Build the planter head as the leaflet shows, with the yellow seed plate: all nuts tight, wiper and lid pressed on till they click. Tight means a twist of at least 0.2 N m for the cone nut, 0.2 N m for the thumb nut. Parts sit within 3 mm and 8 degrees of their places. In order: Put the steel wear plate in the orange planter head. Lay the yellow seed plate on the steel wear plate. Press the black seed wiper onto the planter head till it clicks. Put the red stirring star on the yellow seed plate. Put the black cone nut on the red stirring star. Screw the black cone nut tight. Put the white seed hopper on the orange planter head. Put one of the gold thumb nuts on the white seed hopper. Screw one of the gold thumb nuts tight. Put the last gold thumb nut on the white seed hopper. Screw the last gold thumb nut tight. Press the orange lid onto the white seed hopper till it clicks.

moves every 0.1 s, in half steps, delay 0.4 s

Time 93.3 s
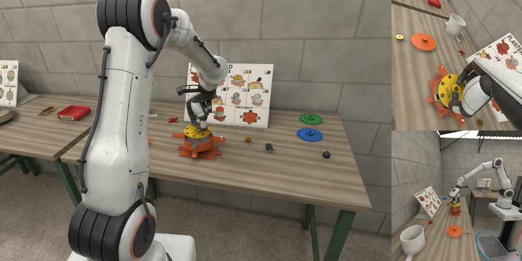C531 R493629466503599488464513592013t525543655i525588656m509564589r486561580l469559572e473511361

hold
R501498498
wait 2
R501502498
R501506498499500497500
R501508498
R499508497
R499508497
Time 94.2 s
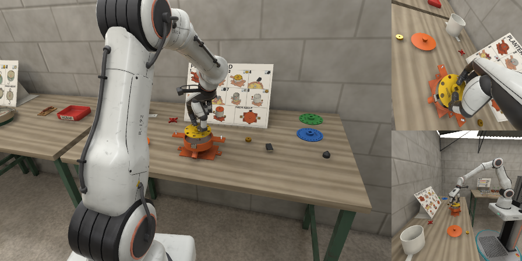C531 R493629466503599488464512592013t525543655i525588656m509564589r486561580l469559572e473511361

R501508498
R501508498
R499510497
R499510497
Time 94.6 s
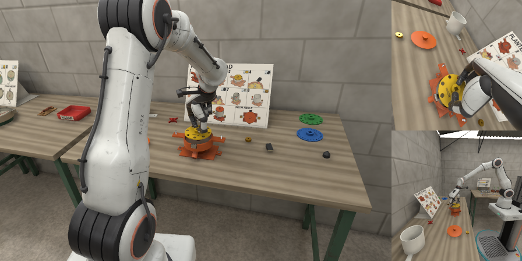C531 R493631466504599487464514592013t525543655i525588656m509564589r486561580l469559572e473511362

R498510499
R500508500
R501508498
R501508498
